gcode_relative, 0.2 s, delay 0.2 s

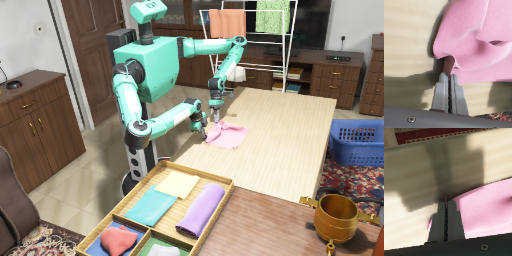R 423 -97 809, 12 28 -95, -5 96 27, 2. L 422 76 811, 13 -30 -94, -4 -95 30, 2. Base. Camera 1078 -1316 1668, -44 74 -51, 88 48 -7

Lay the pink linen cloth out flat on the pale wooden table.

T1 G91 G1 X0.4 Y0.9 Z-3.1 A-1.2 B2.1 C-0.5 S0.0
T2 G91 G1 X-0.5 Y-1.6 Z-3.0 A1.9 B2.4 C0.7 S0.0
